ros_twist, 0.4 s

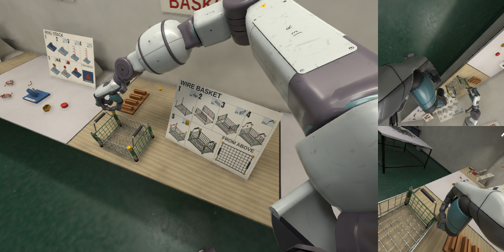R 793 60 966, 1 13 -99, 49 86 12, 0, tips 24 48 133, 28 66 136, 9 54 92. L 522 592 1136, 33 -94 3, 5 5 100, 5, tips 24 -40 133, 27 -76 136, 9 -54 93. Base. Head -27 51. Camera 160 -35 1479, 56 -29 -77, -46 -89 0

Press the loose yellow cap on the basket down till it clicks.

right_twist: {linear: {x: 0.001, y: 0.000, z: -0.009}, angular: {x: 0.00, y: 0.00, z: 0.00}}
right_gripper: {position: 0.000}
right_thumb: {thumb_x: 0.002, thumb_y: 0.009, thumb_z: -0.006}
right_index: {index_x: 0.002, index_y: -0.012, index_z: -0.008}
right_middle: {middle_x: 0.000, middle_y: -0.003, middle_z: -0.010}
left_twist: {linear: {x: 0.000, y: 0.000, z: 0.000}, angular: {x: 0.00, y: 0.00, z: 0.00}}
left_gripper: {position: 0.005}
left_thumb: {thumb_x: 0.000, thumb_y: 0.000, thumb_z: 0.000}
left_index: {index_x: 0.000, index_y: 0.000, index_z: 0.000}
left_middle: {middle_x: 0.000, middle_y: 0.000, middle_z: 0.000}
cmd_vel: {linear: {x: 0.000, y: 0.000}, angular: {z: 0.000}}
head: {pan: 0.00, tilt: 0.00}
